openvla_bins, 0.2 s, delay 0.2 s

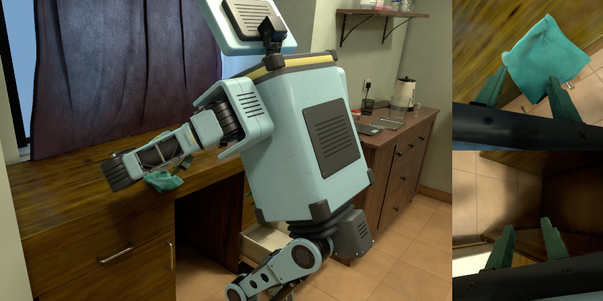R 115 228 1644, -72 58 38, -62 -78 0, 36. L -234 72 1377, -53 53 67, 81 54 22, 54. Base. Camera 1399, 4 -93 -36

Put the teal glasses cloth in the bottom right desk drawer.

128 128 128 128 128 128 83 135 134 123 129 136 156 125 128 128 128
